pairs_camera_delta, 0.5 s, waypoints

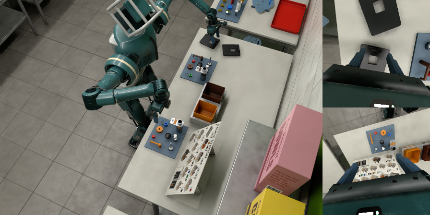R 0 20 1497, 2 51 86, 41 -79 46, 110. L 395 -500 2173, 26 63 73, -56 71 -42, 63. Base. Camera 1679, -2 -51 -86

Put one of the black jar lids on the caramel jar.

R: position x=+0 y=+0 z=+0 | L: position x=+6 y=+20 z=+27 rotation rx=+0.6 ry=+0.3 rz=+0.4 grip=-7
